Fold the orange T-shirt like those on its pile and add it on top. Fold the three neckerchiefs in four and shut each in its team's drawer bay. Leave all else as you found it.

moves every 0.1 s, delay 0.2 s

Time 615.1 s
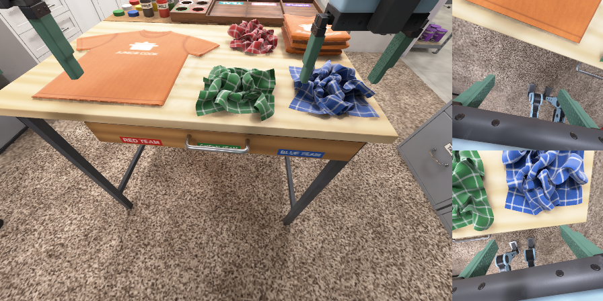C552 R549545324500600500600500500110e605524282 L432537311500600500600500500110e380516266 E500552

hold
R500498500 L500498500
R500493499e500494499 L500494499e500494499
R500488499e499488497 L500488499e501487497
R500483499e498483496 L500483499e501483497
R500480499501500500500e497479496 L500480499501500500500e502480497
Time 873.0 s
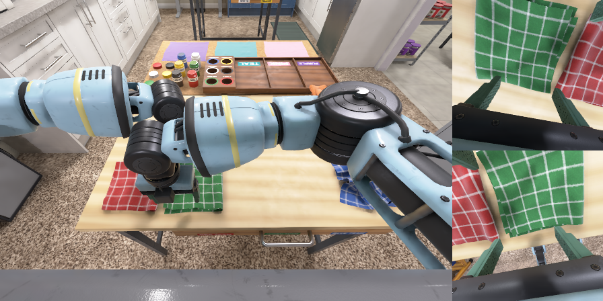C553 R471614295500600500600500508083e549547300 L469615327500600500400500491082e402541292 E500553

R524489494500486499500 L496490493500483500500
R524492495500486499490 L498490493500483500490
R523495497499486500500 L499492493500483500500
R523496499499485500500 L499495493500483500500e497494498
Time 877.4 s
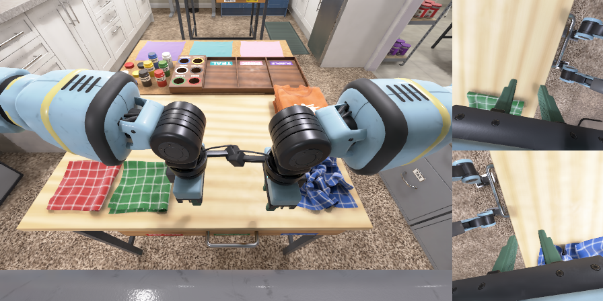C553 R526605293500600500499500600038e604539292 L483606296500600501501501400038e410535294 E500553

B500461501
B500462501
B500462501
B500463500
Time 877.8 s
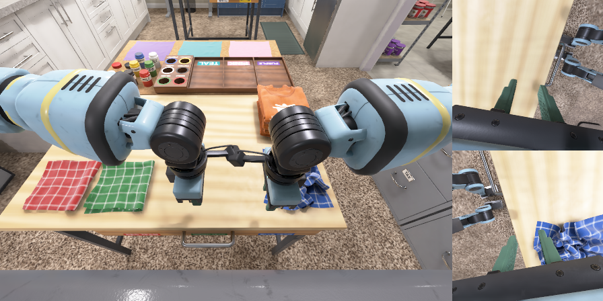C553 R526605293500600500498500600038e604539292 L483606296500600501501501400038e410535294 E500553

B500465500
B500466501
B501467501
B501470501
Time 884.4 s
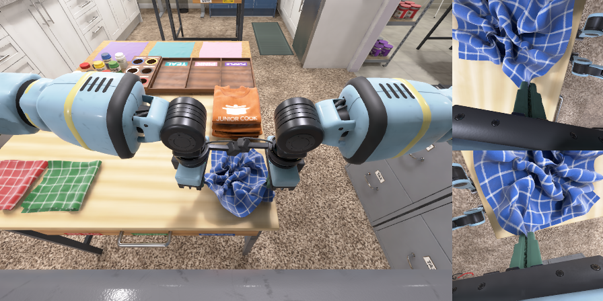C553 R530608305500600502499498600002e605540291 L483608305500600503489503401002e408537294 E500553

R504465503e501491498 L485465504498494500500e487480491
R504465503499500500500e504481496 L487466503499494500500
R503467502e502477495 L489467502e495490494
R501469502e500482496 L489469501e492486492
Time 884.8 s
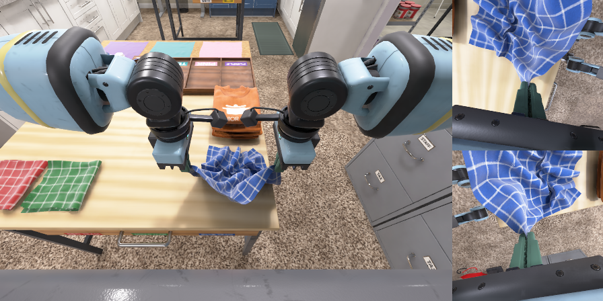C553 R532591307500600501500499600002e607534289 L476592307500600501498501400002e401529290 E500553

R501471501e500486497 L489470501e492482491
R502470501e501485496 L490470502
R503473500e501487496 L492472501
R503475500e501489496 L492473500
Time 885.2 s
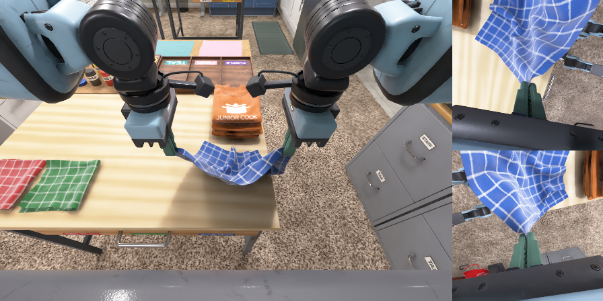C553 R533575308500600500500500600002e607523287 L470575307500600501501501400002e396520285 E500553

R502473501 L494473500
R501474501 L497477499
R500475500 L498476499
R500479498 L499478499
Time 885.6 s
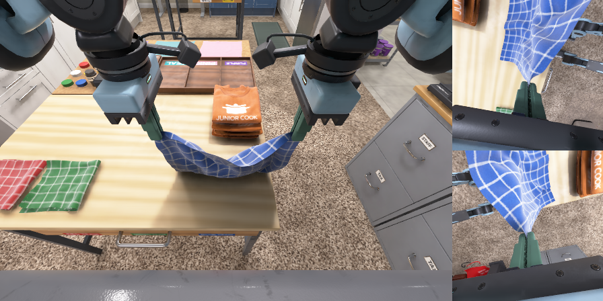C553 R534563308500600500500500600002e607517285 L467563307500600501500501400002e395515283 E500553

R500479498 L499479500e502487496
R500479500 L499480500
R500480501 L499481500
R501481501 L499482500
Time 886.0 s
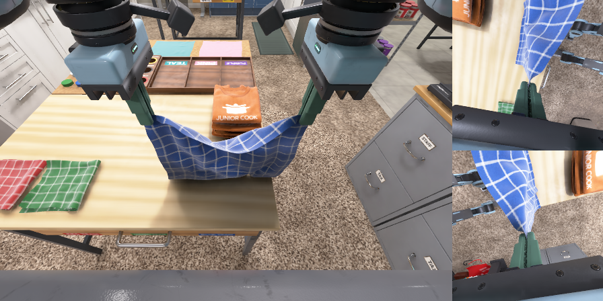C553 R534553307500600500500500600002e606513285 L467553307500600501500501400002e395511281 E500553

R502482501 L499482500
R502484499 L500484500
R501491499 L500490500
R501497500
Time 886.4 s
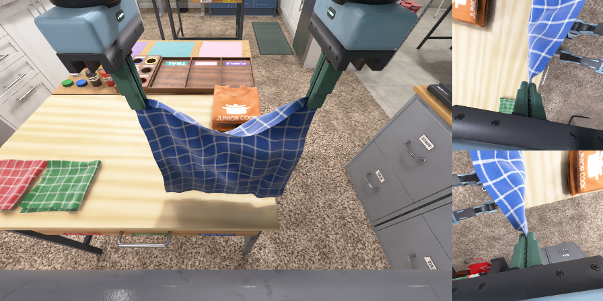C553 R534545308500600500500500600002e605510284 L467545307500600501500501400002e396508280 E500553

L500500500
hold
hold
hold
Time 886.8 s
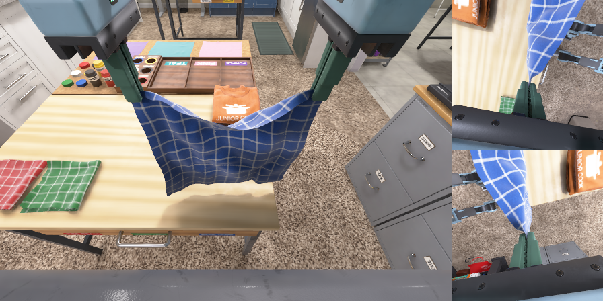C553 R535543307500600500500500600002e605510284 L467544307500600500500500400002e396508280 E500553

hold
B500503500
B500508500
B500514500
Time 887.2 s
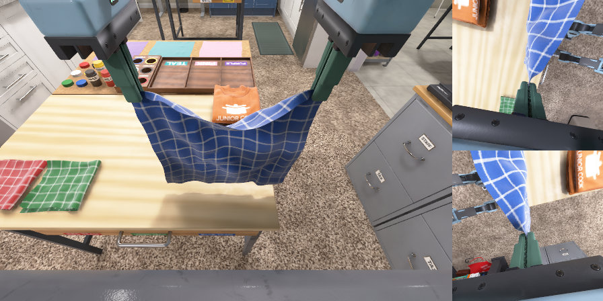C553 R535543308500600500500500600002e604510284 L467544307500600501500501400002e396508280 E500553

B500520500
B499524499
B499528499
B499531500
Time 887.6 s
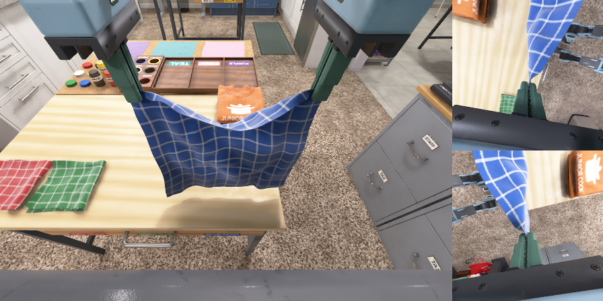C553 R535543308500600500500500600002e603510284 L467544307500600501500501400002e395508280 E500553

B500533500
B500535499
B499536499
B499536500
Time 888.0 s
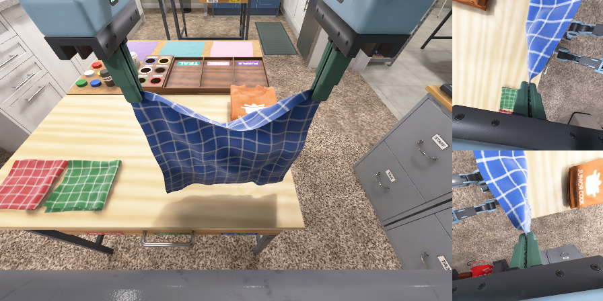C553 R535543308500600500500500600002e603510284 L467544307500600501500501400002e395508280 E500553

B499535500
B499533499
B500530499
B500528500
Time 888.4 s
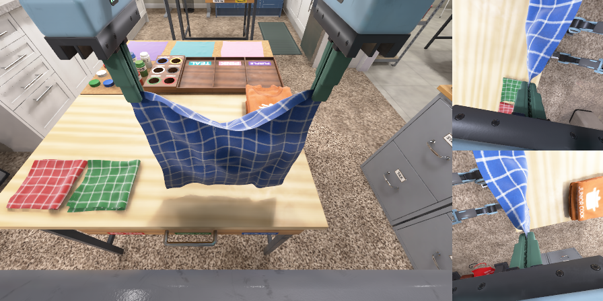C553 R535543308501600500500500600002e603510284 L467544307500600501500501400002e395508280 E500553

B500525500
B499520500
B499515500
B500509500
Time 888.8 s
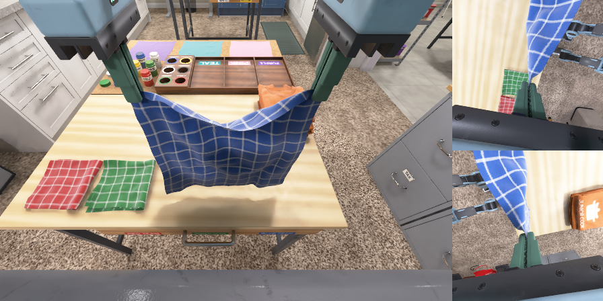C553 R535543307501600500500500600002e604510284 L467544307500600500500500400002e396508280 E500553

B500504499
hold
hold
hold
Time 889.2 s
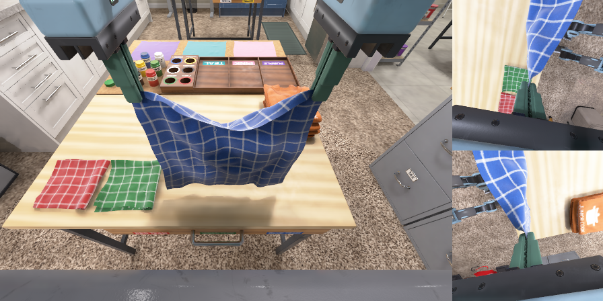C553 R535543307501600500500500600002e605510283 L467544307500600500500500400002e397508280 E500553

hold
hold
hold
hold
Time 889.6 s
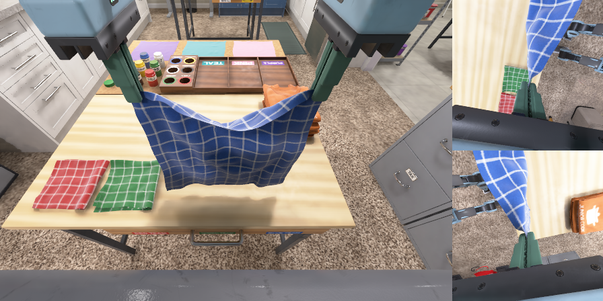C553 R535543308500600500500500600002e605510284 L467544307500600501500501400002e396508280 E500553

hold
R501501487 L499500488
R502501474 L498501476
R503501469 L497500471
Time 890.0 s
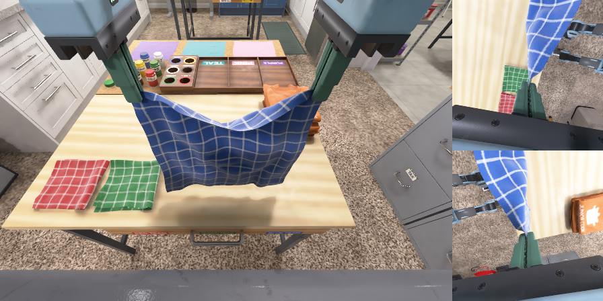C553 R535543307500600500500500600002e605510283 L467544306500600500500500400002e396508280 E500553

R503501472 L497500471
R502502475 L497502474
R502502476e507496493 L497503477e493496492
R502502477e507495492 L498503478
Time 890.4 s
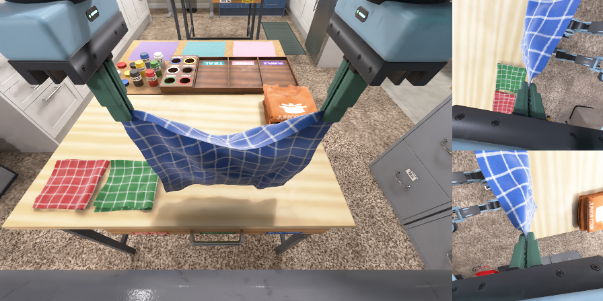C553 R536544295500600501500499600002e609510281 L465544294500600501500501400002e392507277 E500553

R502502479 L498503478
R501503481 L499503481
R501504484499499500500 L499503483499499500500
R501505486 L499504485
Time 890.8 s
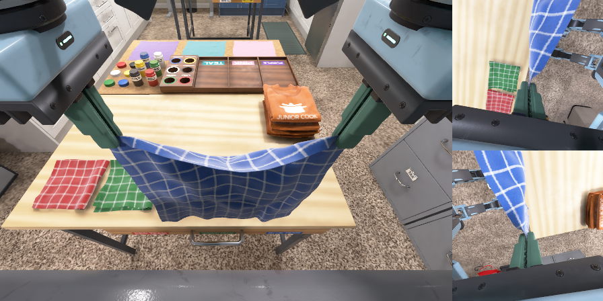C553 R537545285500600501500499600002e612508278 L465545284500600501500501400002e389506274 E500553

R501505488 L500504488
R501504490 L500504490
R501504493 L500504493
R500505496 L500506495
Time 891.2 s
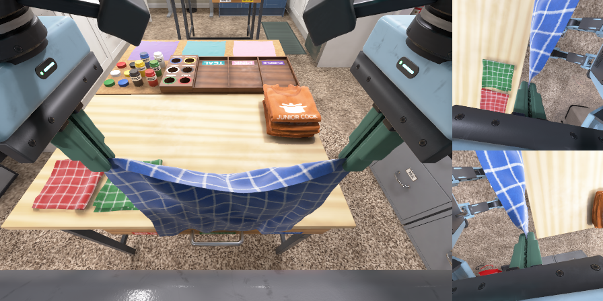C553 R537547279500600500499500600002e613508277 L464547278500600500501500400002e388506273 E500553

R499507497 L500508495
R499510497 L500510496
R499512497 L500511497e499500500
R499514498 L500513497
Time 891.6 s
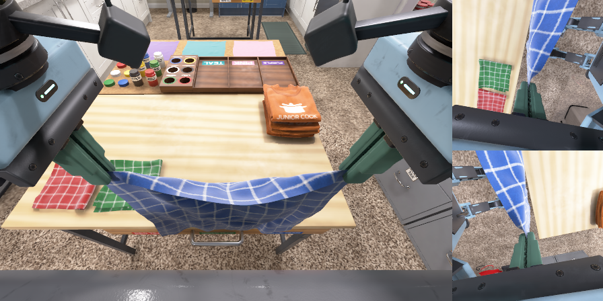C553 R537550277500600500499500600002e613509277 L464550276500600500501500400002e388507273 E500553

R500516500 L501515498
R500517500 L500518498
R500515500 L500516499
R501509500 L500510499
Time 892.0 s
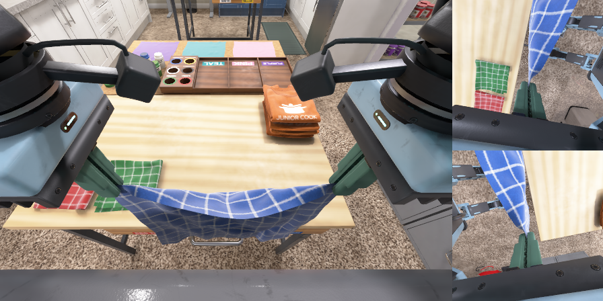C553 R537557276500600500499500600002e613513279 L465557275500600500501500400002e388509275 E500553

R501503499
hold
hold
hold
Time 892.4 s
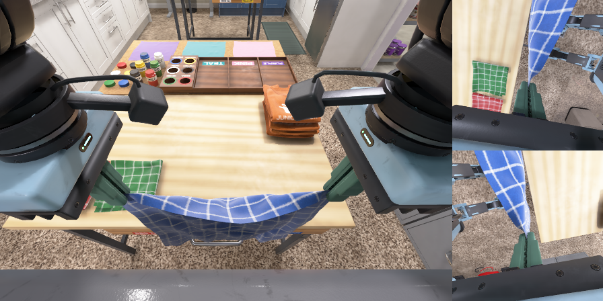C553 R537560276500600500499500600002e614514279 L465561274500600500501500400002e388510275 E500553

hold
hold
hold
hold
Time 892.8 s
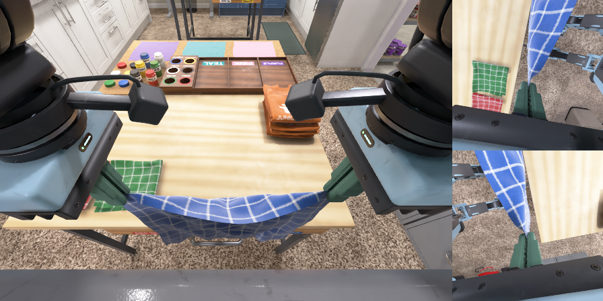C553 R537560276500600500499500600002e614514279 L465561274500600500501500400002e388510275 E500553

hold
hold
hold
R499500508 L499501508
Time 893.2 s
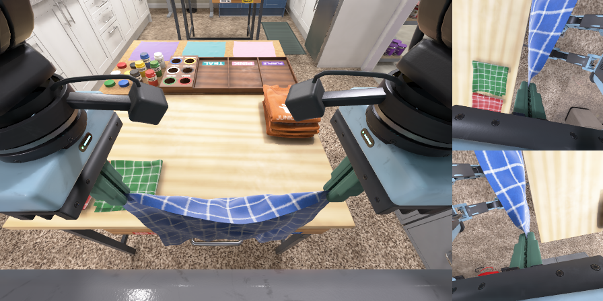C553 R537560276500600500499500600002e614514279 L465561274500600500501500400002e388510275 E500553

R499500515 L498501516
R498501518e499502502 L498501520
R498502519e498501502 L499501520
R499502519 L499501520
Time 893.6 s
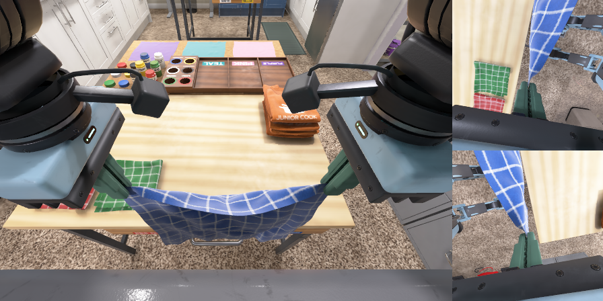C553 R537560279500600500499500600002e613515280 L464561278500600500501500400002e387512276 E500553

R500502520 L498501522e501502502
R499503522 L498503523e502502502
R498503523 L499505523
R499504523 L499505522
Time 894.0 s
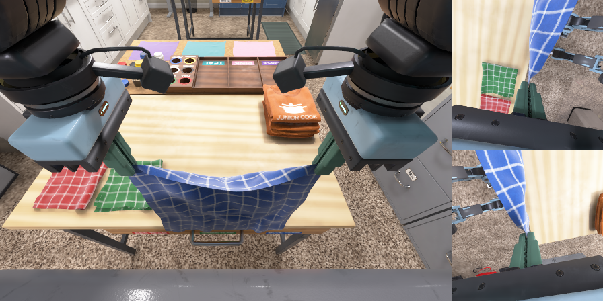C553 R536561289500600500499500600002e612516282 L463561288500600500501500400002e387514277 E500553

R500504523 L500503523
R500506524 L500506524
R500508526 L499509526
R500511528 L500511529
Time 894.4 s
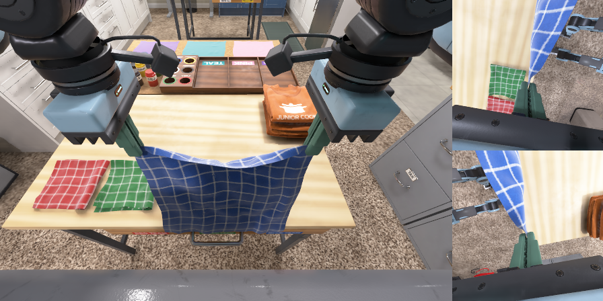C553 R536562298500600500499500600002e611518283 L463563297500600500501500400002e389516278 E500553

R500514529e495506505 L501513530e508505508
R501517529 L502515530
R501517529 L501517529
R500518528 L500517528
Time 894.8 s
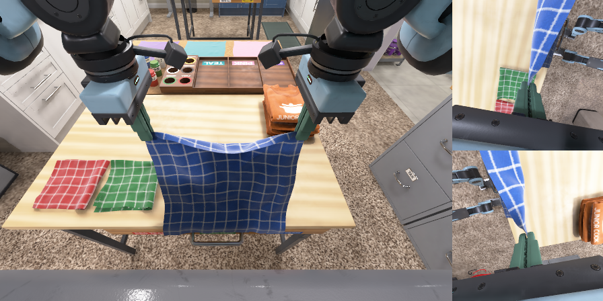C553 R536568312501600499499501600002e608522287 L463568311500600500501500400002e392520283 E500553

R499518528 L499517527
R500518528 L500517526
R501518528 L501516527
R501518527e491507506 L500516528e512506508
